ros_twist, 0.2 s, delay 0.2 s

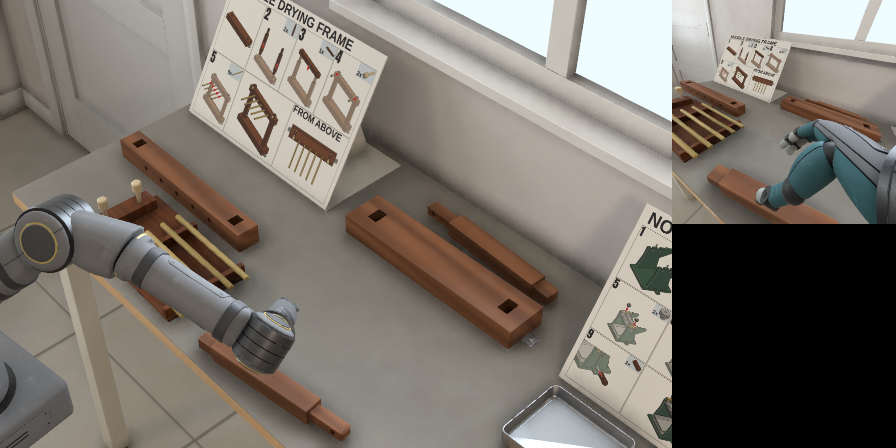R 370 -329 123, -1 59 -81, 100 0 0, 58, tips 13 4 104, 18 75 106, 3 75 105. Base. Camera -353 -1121 1280, 56 49 -67, 65 -76 -2

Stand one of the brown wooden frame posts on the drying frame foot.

twist: {linear: {x: 0.001, y: -0.010, z: -0.080}, angular: {x: 0.03, y: 0.01, z: 0.00}}
gripper: {position: 0.058}
thumb: {thumb_x: 0.000, thumb_y: 0.000, thumb_z: 0.000}
index: {index_x: 0.000, index_y: 0.000, index_z: 0.000}
middle: {middle_x: 0.000, middle_y: 0.000, middle_z: 0.000}
cmd_vel: {linear: {x: 0.000, y: 0.000}, angular: {z: 0.00}}
